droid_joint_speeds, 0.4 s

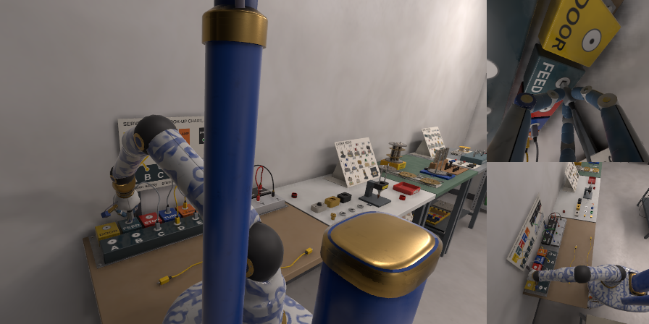R joints -24 50 -15 82 -8 24 24, 712 103 81, 48 -12 -87, 87 2 48, 13, tips 0 -14 145, 13 7 147, -13 7 146. Torso joints 577. Base. Camera -272 291 611, 76 -57 -30, -58 -81 6

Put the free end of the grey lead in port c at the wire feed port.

[0.00, 0.04, 0.00, -0.01, 0.00, -0.03, 0.01, 1.00, 0.000, -0.005, 0.003, 0.007, 0.005, 0.005, -0.005, 0.002, 0.005, 0.000, 0.000, 0.000, 0.000]
